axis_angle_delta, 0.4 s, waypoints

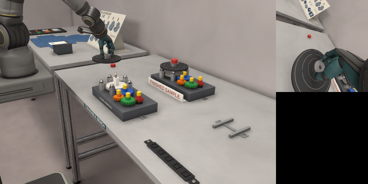R 448 -29 150, 0 0 -100, 88 47 0, 34, tips 13 14 104, 18 60 105, 4 60 106. Base. Camera -37 -1094 457, 48 78 -40, 85 -53 0

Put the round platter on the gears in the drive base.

position: -2.1 -9.6 0.7; rotation: -0.07 -0.03 -1.00 16.0; gripper: 1.9; thumb: 0.0 1.8 -0.4; index: -0.1 -0.8 -0.2; middle: 0.0 -1.0 -0.3
